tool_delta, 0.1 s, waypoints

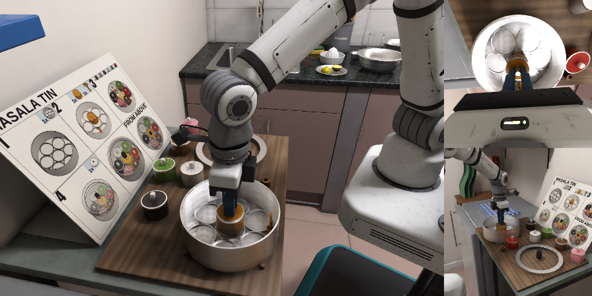R 4 407 404, 0 100 0, 21 0 98, 12. Camera 490, -2 56 83, 100 3 0

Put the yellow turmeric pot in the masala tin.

R501501509500500500496
